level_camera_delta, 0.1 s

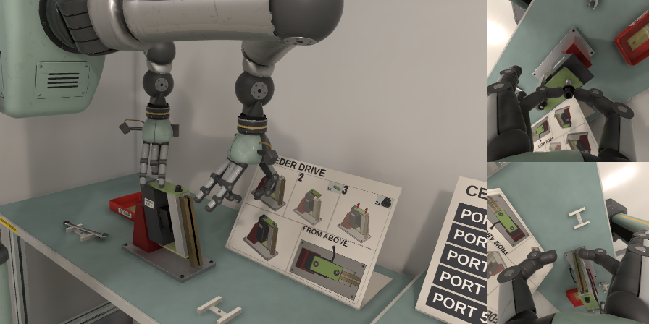R 27 336 868, 0 100 -1, -86 0 -50, 30, tips 0 -25 129, 23 99 132, 0 23 131, -23 102 129. L -204 364 1110, 0 100 0, -1 0 100, 14, tips 0 18 129, 23 -77 145, 0 -14 131, -23 -78 145. Base. Camera 598, 2 28 96, 100 -6 0

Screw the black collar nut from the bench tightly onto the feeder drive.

R500500500500500500499t500500500i500504496m500500500r500500500 L500501499500500500486t500492496i500500500m500511494r500500500 B500500500
